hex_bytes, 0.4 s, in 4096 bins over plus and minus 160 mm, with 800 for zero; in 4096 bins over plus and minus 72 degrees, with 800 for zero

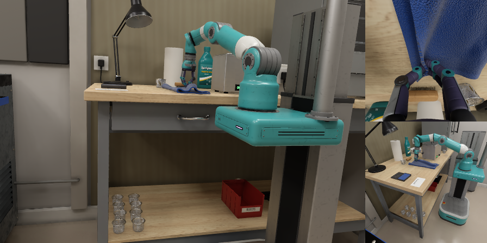R 25 47 1468, -6 99 13, -95 -2 -31, 0, tips 0 -6 123, 10 2 124, -10 4 124. Camera 976, 1 16 99, 100 -5 0

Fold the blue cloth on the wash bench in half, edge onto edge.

8008008008008008008F58005A8886800A42864800A0F858
